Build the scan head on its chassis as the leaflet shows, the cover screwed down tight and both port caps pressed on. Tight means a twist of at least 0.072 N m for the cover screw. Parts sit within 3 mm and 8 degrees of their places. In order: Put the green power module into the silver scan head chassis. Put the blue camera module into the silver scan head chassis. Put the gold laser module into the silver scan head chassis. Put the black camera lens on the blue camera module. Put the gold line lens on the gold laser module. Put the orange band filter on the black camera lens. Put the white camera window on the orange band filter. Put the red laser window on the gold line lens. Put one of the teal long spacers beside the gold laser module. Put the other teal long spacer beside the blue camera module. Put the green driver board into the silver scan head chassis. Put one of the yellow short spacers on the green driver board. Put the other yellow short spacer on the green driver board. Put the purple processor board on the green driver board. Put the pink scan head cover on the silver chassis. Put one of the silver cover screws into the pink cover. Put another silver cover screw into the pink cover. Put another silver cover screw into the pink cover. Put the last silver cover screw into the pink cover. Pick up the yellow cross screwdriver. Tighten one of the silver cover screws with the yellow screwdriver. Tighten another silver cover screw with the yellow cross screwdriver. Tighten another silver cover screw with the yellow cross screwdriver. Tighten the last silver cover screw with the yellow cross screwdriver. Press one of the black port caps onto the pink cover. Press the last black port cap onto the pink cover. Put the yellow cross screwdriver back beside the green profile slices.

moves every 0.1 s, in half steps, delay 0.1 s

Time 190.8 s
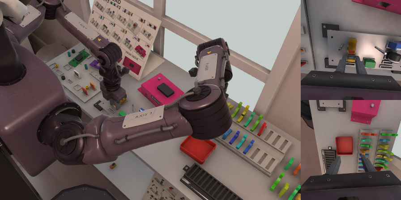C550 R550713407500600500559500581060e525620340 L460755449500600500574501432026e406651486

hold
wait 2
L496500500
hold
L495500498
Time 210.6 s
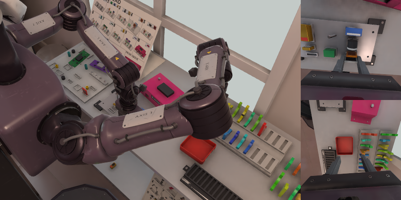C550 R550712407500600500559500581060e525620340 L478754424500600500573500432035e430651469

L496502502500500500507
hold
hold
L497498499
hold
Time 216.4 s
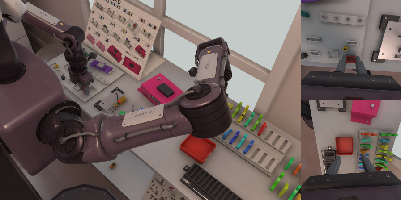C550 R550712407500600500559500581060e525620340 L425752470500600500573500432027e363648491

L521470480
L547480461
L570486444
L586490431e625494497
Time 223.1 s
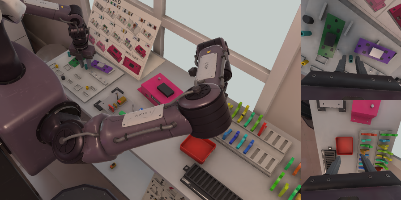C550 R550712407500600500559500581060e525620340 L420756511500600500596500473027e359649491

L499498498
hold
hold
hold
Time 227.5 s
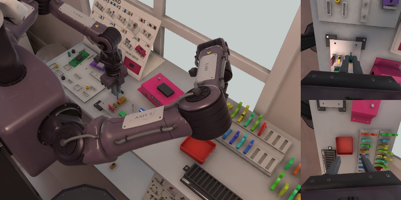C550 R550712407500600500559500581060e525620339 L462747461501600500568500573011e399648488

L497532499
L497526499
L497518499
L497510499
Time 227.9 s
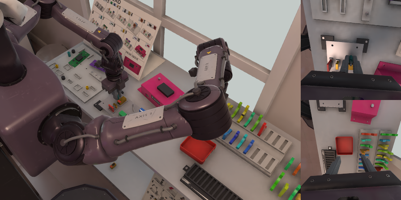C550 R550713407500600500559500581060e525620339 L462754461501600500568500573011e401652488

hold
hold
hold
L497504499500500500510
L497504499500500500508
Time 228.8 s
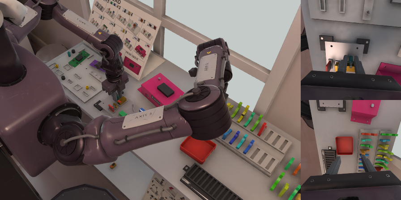C550 R550713407500600500559500581060e525621340 L462756461501600500568500573019e401653488

hold
hold
L496482500500500500508
L492464506
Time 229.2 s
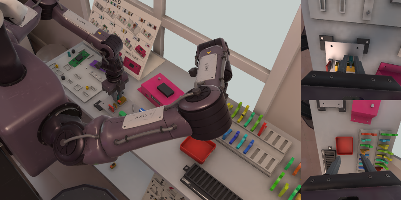C550 R550712407500600500559500581060e525620339 L462755461501600500568500573019e401653488

L476444524500504500500e467460511
L456430544500510500500
L431448571500516500500
L412476590500520500500
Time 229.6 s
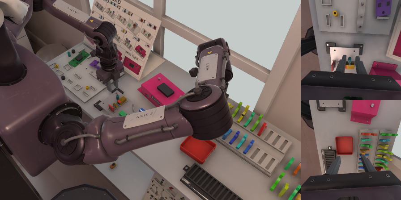C550 R550713407500600500559500581060e525620340 L456743468501600500572499569027e393645490

L405494598500522500500
L406502600500524500500
L404506601501524502500e412496493
L406504600501524502500e428496489
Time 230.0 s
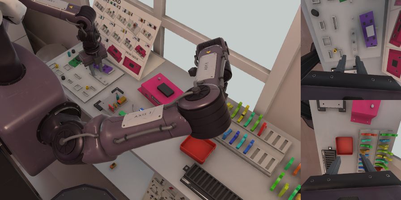C550 R550712408500600500559500581060e525620340 L435742490501600500583499556027e369644492

L406502600501522502500e436502487
L406504600503522501500e442504485
L405508598503524501500e457504487
L407512597501524502500e470510491
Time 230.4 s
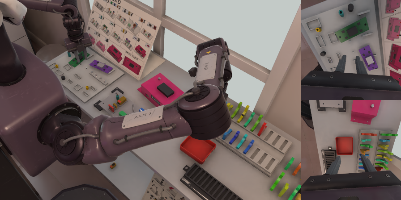C550 R550712407500600500559500581060e525620340 L415743513500600500591499541027e353644489

L413522592501522502500e479522495
L423530582503518501500
L448520555503512501500
L473506526501508502500
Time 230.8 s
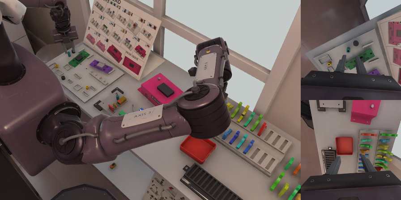C550 R550712408500600500559500581060e525620340 L397749532500600500596500527027e347647487

L492498506
hold
L501496497502500499500
hold
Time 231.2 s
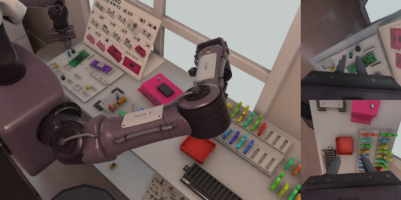C550 R550712407500600500559500581060e525620340 L395749535499600500597500525027e347648487

hold
hold
hold
L503498496
hold
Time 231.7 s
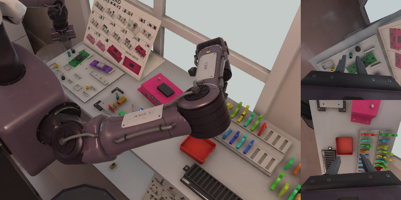C550 R550712408500600500559500581060e525620340 L395749535500600501597500525027e347648487

L502498495
hold
hold
hold
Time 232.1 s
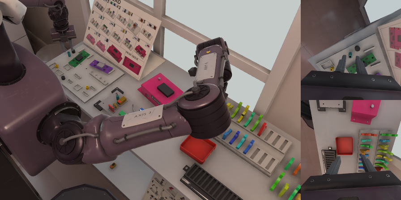C550 R550712408500600500559500581060e525620340 L396749534500600501597500525027e347648487

L498502496
L495510496498500501500
L495522496
L498528496
L499524498
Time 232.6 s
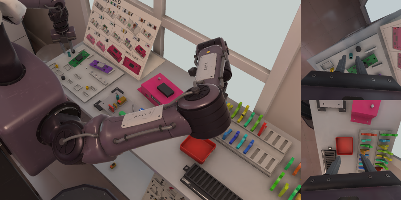C550 R550712407500600500559500581060e525620340 L395752534500600500597501525027e348648487

L499514498
hold
hold
L501498497500500500473
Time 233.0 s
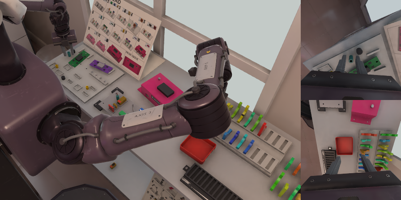C550 R550712408500600500559500581060e525620340 L395756534499600500597501525027e349650488

hold
hold
hold
hold
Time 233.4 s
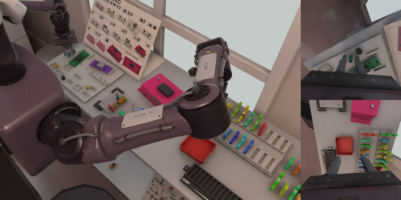C550 R550712408500600500559500581060e525620340 L395756534499600500597501525017e349650488

hold
hold
hold
L498478496
L500460496
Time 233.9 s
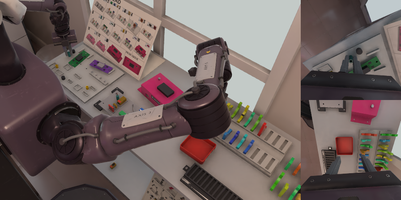C550 R550712408500600500559500581060e525620340 L395755534499600500597501525011e349650488

L502454492
L511460483
L533472464500498500500
L555484441
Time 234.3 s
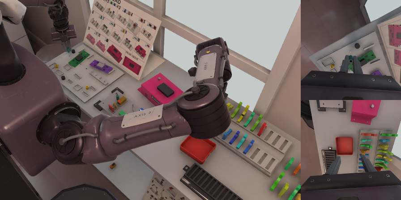C550 R550712407500600500559500581060e525620340 L397746532500600500597500525011e346648487

L573488420
L585488409
L588486405500498500500e547490516
L587486404e554486516
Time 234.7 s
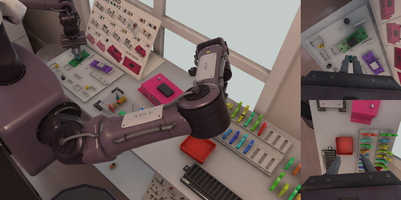C550 R550712408500600500559500581060e525620340 L414744515499600500597501526011e349647488

L587486404e566490517
L588486405499498498500e574492515
L588486405
L588486405
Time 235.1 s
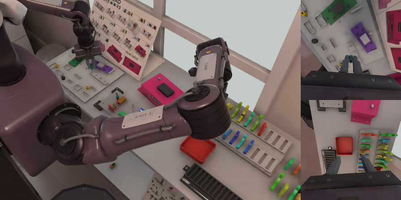C550 R550713407500600500559500581060e525621340 L433741494500600500596500527011e362645491

L586486406
L588488405e608486494
L586488406500498500500e616478483
L587488408e612486476
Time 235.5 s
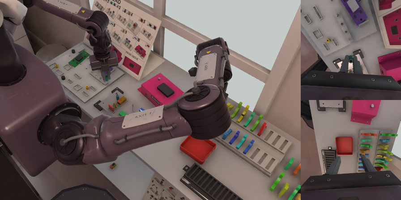C550 R550712407500600500559500581060e525620340 L453739473500600500596500528011e383643491

L587492408499498498500e607498468
L584500407e608492456
L576514417e603494447
L564522429
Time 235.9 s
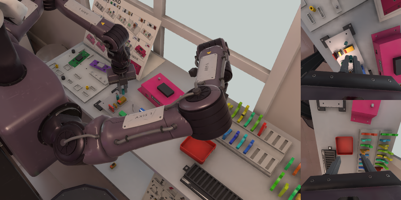C550 R550713407500600500559500581060e525620339 L472738453500600500596500529011e408640484

L543516452501498497500
L521502475
hold
L497498499
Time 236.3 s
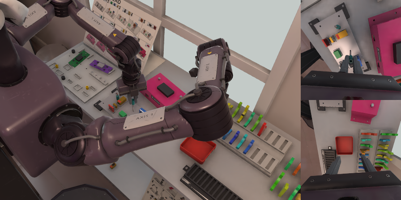C550 R550713407500600500559500581060e525621339 L481741444501600501595499530011e420642476

hold
hold
hold
hold
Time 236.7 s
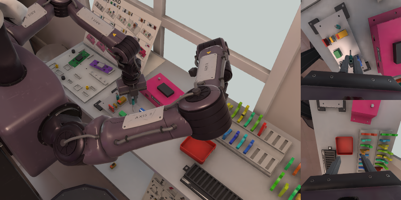C550 R550712407500600500559500581060e525621340 L481741444501600501595499530011e420642476

L495498503
L493500504
hold
hold
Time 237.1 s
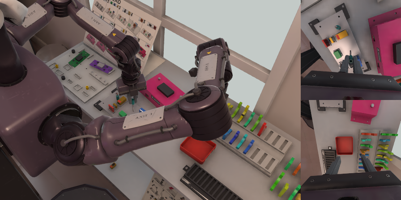C550 R550713407500600500559500581060e525621339 L480741445501600501595499530011e420642477

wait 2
L496500500500502500500
L496502500
L497504499
L497506499
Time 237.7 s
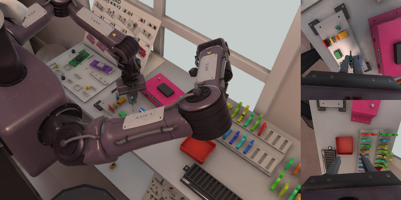C550 R550713407500600500559500581060e525621339 L480742445500600501596499529011e420642477

L497506499
L497504499
L497504499
hold
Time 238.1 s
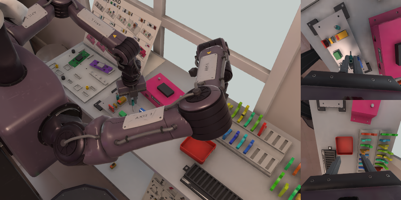C550 R550713407500600500559500581060e525621339 L480743445501600501596499529011e420643477

hold
hold
L496506500
L496516500
L497524499
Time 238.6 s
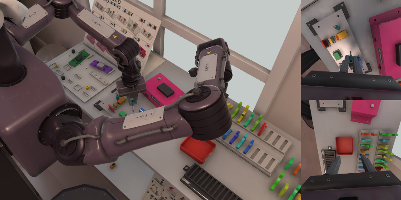C550 R550712407500600500559500581060e525621339 L480744445501600501596499529011e421644477

L497530499
L497534499
L497532499
L497526499
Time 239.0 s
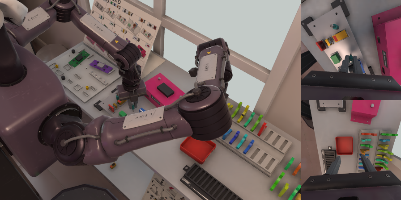C550 R550713407500600500559500581060e525621339 L480751444500600501596500529011e422648476

L496518500
L496508500
hold
L498502501
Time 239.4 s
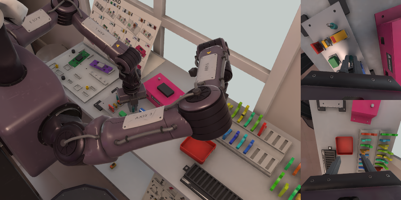C550 R550712407500600500559500581060e525621339 L480755444501600501596499529011e422650476

hold
L497502499500500500510
L497502499500500500508
hold
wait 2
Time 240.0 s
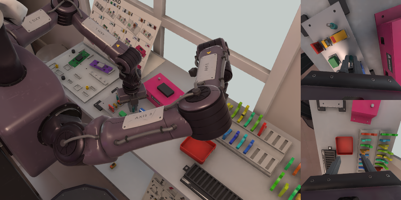C550 R550713407500600500559500581060e525621340 L480755444500600500596500529011e422650476

hold
hold
hold
hold
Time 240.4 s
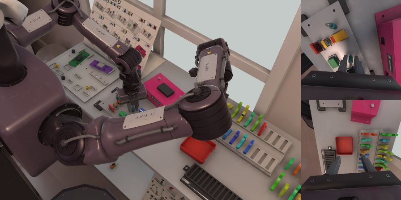C550 R550713407500600500559500581060e525621340 L480755444500600500596500529019e423650475

hold
L496486502
L496468502
L493444504e491466505
L486430512501504502500e482454509
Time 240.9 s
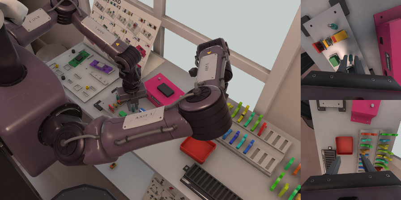C550 R550713407500600500559500581060e525621339 L480752445500600500596499529019e422649476

L466440534502512504500e468456517
L443462560503518505518
L426482583503524505500
L417494594502528508500
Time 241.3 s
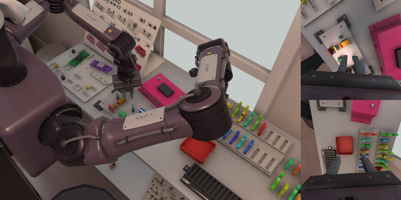C550 R550713407500600501559500581060e525621339 L473740452498600502598501521019e414639480

L412500599502530508500e426480528
L412500599504532507500
L411500597504532507500
L411500597503530510500
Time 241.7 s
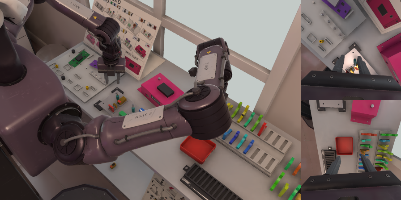C550 R550713407500600500559500581060e525621339 L455739474494600505600506498037e396635487

L412500599503530510500e438488508
L413500601503530510500e439490505
L414498598500530509500e438510506
L412500599501530511500
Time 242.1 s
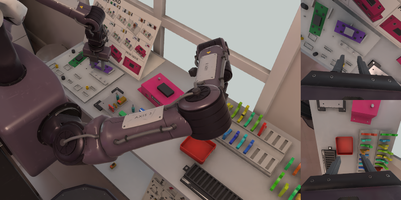C550 R550712407500600500559500581060e525620339 L436740496489599508596513476037e380633490

L411506597501532511500e452520503
L415512595500530509500e456526503
L424532583500526509500e471538504
L440548566502522508500e489544506
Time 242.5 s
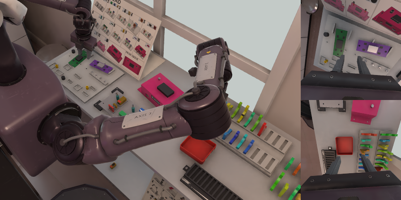C550 R550712407500600500559500581060e525620339 L418741518484598511587519455037e367637491

L463544540501514506500e500536504
L484526517501506502500e502526504
L497510504
L499502498
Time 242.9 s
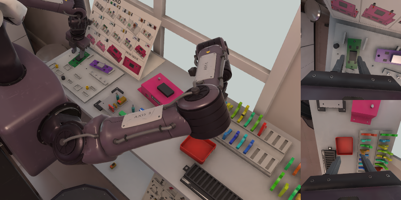C550 R550712408500600500559500581060e525620340 L409750528481597513580523445037e364644491

hold
hold
hold
hold
L501498497
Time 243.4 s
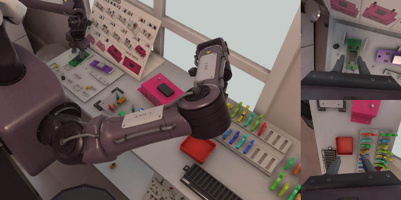C550 R550712407500600500559500581060e525620340 L409751528481597513580523445037e364645491

L503496496
hold
L500498496
hold
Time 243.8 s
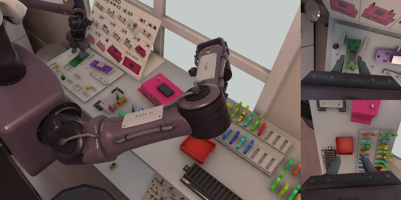C550 R550712407500600500559500581060e525620340 L409750528481597513581523445037e364645491

hold
L498510496
L497520495499500498500
L497524495e508522502
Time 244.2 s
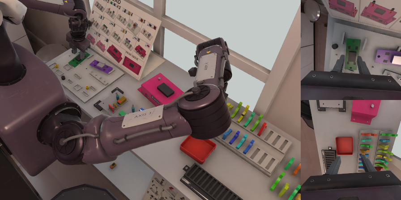C550 R550712407500600500559500581060e525620340 L409752528481597513581523445037e364645491

L499522498e508524502
L499512498e505516502
L499502498
hold
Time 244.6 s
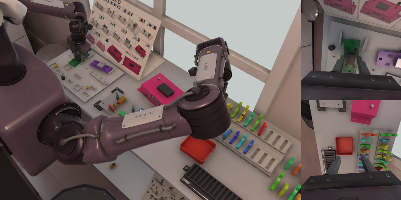C550 R550712408500600500559500581060e525620339 L409756527482598513581522445037e364649492

L499498498500500500463
hold
hold
hold
hold
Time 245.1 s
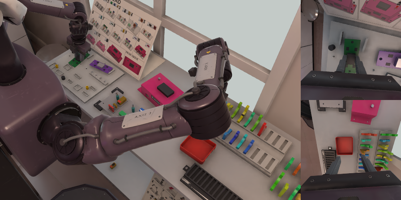C550 R550712407500600500559500581060e525620339 L409756527482598513581522445023e364649492

hold
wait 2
L498474496
L502452495500498500500
L511456483499492498500
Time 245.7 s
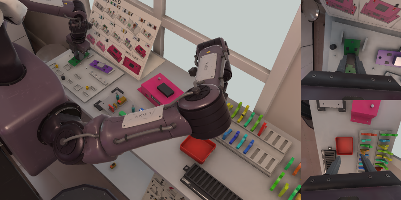C550 R550712408500600500559500581060e525620339 L409753527482598513581522445023e364648491

L525470466501482497500
L550478437505468497500
L573478411506454494500
L584480394503444494500e562492505
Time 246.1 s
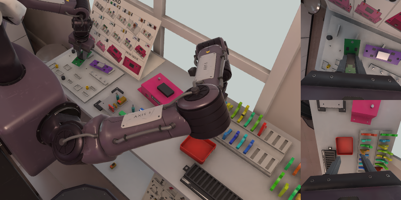C550 R550712408500600500559500581060e525620340 L417746517482598512590521462023e364646492

L588480389502440492500e578470501
L591478390504440491500e584460496
L588478389503440489500e586470490
L586478390501442488500e579480487
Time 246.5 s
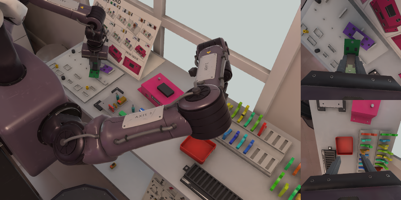C550 R550713407500600500559500581060e525620340 L437742494485599507599515505023e379641492

L589478391500442487500e579484483
L589480391501440486500e580498480
L589486391501440486500e582496475
L582510399500444487500e582506470
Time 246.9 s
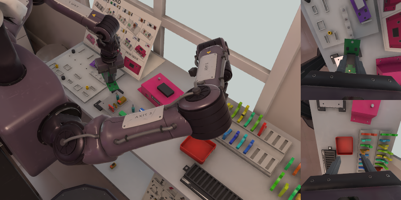C550 R550712407500600500559500581060e525620339 L457738470492600503588505547023e396638488

L574528413498452488500e574528472
L549526440497466490500
L524512469499482494500
L506504490500492496500
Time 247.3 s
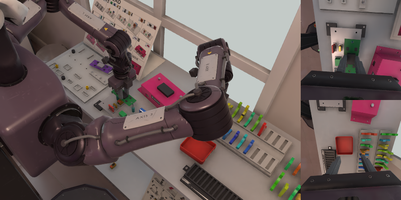C550 R551713407500600501559500581060e525620339 L471742453499600501570500572023e411641483

hold
L496498500
L497498499
hold
